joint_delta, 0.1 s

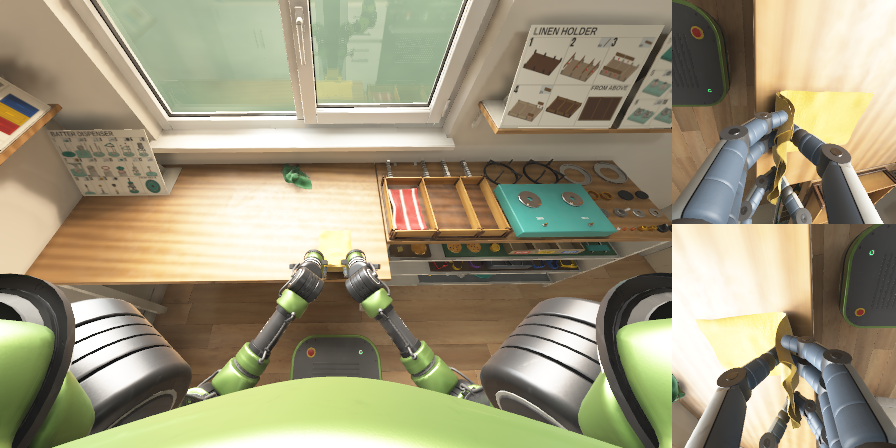R joints -36 -20 118 -33 -51 -129, 410 -47 852, 27 14 -95, -96 5 -26, 0, tips 0 -4 146, 12 6 147, -12 5 148. L joints -35 -21 119 -31 -50 -132, 409 53 852, 26 -14 -96, 97 4 26, 0, tips 0 4 146, 12 -4 148, -12 -6 147. Torso joints 660. Base. Head 0 58. Camera 99 0 1651, 53 0 -85, 0 -100 0

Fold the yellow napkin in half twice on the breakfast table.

R571582475644415347500t500532478i500475486m500472483 L572580475648415349500t500468478i500527484m500525486 B500500500
